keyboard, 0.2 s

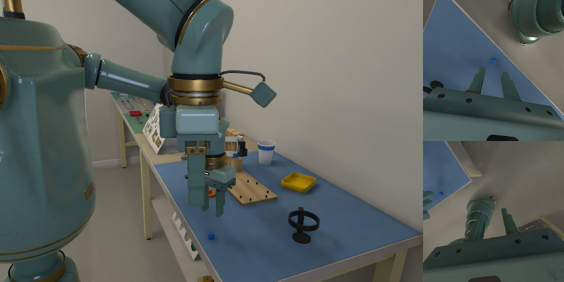R -18 187 374, 0 100 0, 9 0 -100, 36. L 9 397 682, 2 100 0, -80 1 60, 36. Base. Camera 486, 1 30 95, 100 -2 0

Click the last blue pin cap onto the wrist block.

L> a1 f5 e1 j1
